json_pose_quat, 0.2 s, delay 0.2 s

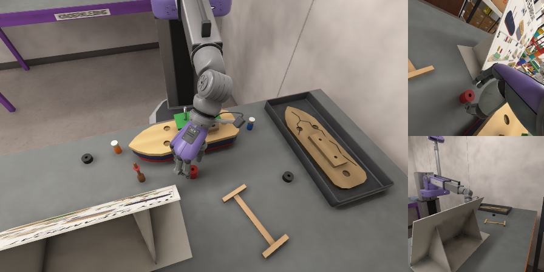R 801 -55 56, -1 0 -100, 69 -73 0, 44, tips 15 18 122, 24 77 123, 6 77 123, -8 32 78, -18 32 70. Base. Camera 1102 -80 574, -61 11 -79, 17 99 1
{"arm": {"position": [0.801, -0.055, 0.056], "rotation": [0.000, 0.929, 0.370, -0.004], "gripper": 0.044, "thumb": [0.015, 0.018, 0.122], "index": [0.024, 0.077, 0.123], "middle": [0.006, 0.077, 0.123], "ring": [-0.008, 0.032, 0.078], "little": [-0.018, 0.032, 0.070]}, "base": [0.000, 0.000, 0.000]}

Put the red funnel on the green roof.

{"arm": {"position": [0.800, -0.055, 0.043], "rotation": [-0.002, 0.929, 0.370, 0.001], "ring": [-0.008, 0.031, 0.078]}}
